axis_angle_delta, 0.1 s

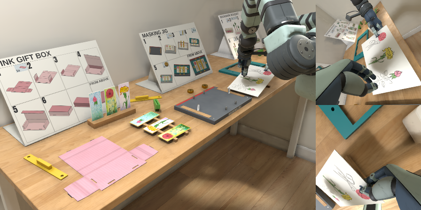R 535 -216 72, -35 89 -28, 10 -26 -96, 0, tips 13 34 104, 20 41 105, 6 42 104, -8 36 47. L 483 -23 104, 0 0 -100, -77 64 0, 5, tips 12 -31 105, 20 -49 106, 5 -48 105, -8 -34 55. Base. Camera -446 879 531, 81 -40 -43, -45 -89 0

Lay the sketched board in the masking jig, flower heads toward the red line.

right position: 0.1 0.0 1.7; rotation: 0.95 0.32 0.00 5.7; gripper: 0.0; thumb: 0.5 3.4 -2.1; index: -0.7 -1.8 -1.0; middle: -0.2 -1.4 -0.9; ring: 0.0 0.0 0.0
left position: 0.0 0.0 2.7; rotation: 0.14 0.99 -0.02 0.2; gripper: 0.5; thumb: 0.0 0.1 0.0; index: 0.0 0.1 0.0; middle: 0.0 0.0 0.0; ring: 0.0 0.0 0.0
base: 0.0 0.0 0.0
